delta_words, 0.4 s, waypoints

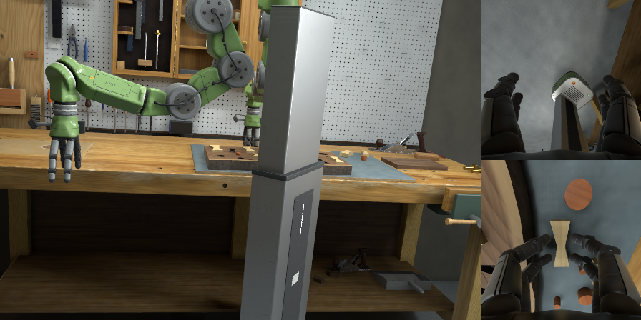R 77 401 2117, 0 100 -1, -19 1 98, 30, tips 18 -23 146, 18 23 147, -18 23 146, -18 -23 146. L -440 332 1207, 0 100 0, -15 0 99, 126, tips 18 74 147, 18 -74 147, -18 -74 147, -18 74 147. Base. Camera 1315, 2 22 98, 100 -8 0

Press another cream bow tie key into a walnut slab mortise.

R down 9 tipaway 0 close 26t500510500i500493500m500492500r500508500 L right 0 B500500500
